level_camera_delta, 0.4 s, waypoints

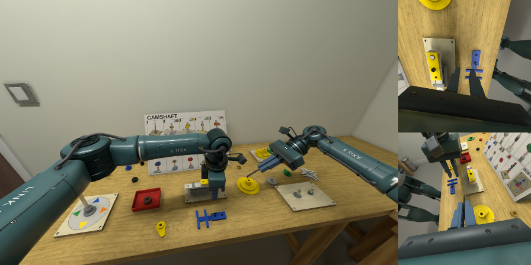R 237 347 382, -81 58 -13, -15 1 99, 4. L 52 401 318, 0 100 0, -4 0 -100, 22. Base. Camera 1311, 0 46 89, 100 0 0

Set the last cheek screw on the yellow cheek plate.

R501500500500501500496 L503526473499483500500 B500500500
